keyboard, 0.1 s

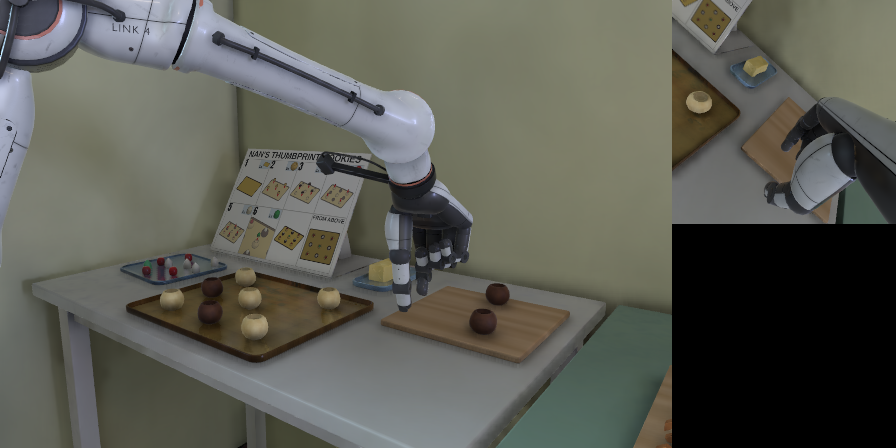R 121 265 811, -1 100 0, 48 0 88, 35, tips 21 27 177, 21 106 178, 9 61 105, -14 57 94, -31 55 85. Base. Camera 343, 0 19 98, 100 1 0

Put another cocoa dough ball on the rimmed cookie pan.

> d21 f1 s4 x1
